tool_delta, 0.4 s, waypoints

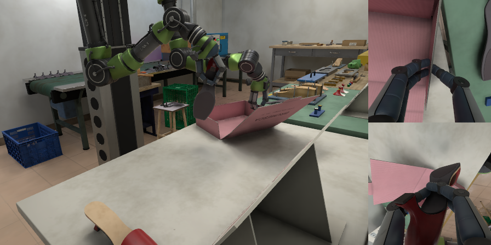R 95 167 866, 25 97 7, -85 19 48, 0, tips 0 -7 141, 12 2 141, -12 13 145. L 333 353 1128, 0 100 0, 90 0 44, 0, tips 0 7 144, 12 -6 146, -12 -6 146. Base. Camera 1213, -1 34 94, 100 4 0

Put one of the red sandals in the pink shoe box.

R508492475506491503500t500510495i500500500m500487494 L494480499500500489500t500471480i500524486m500526485 B500500500
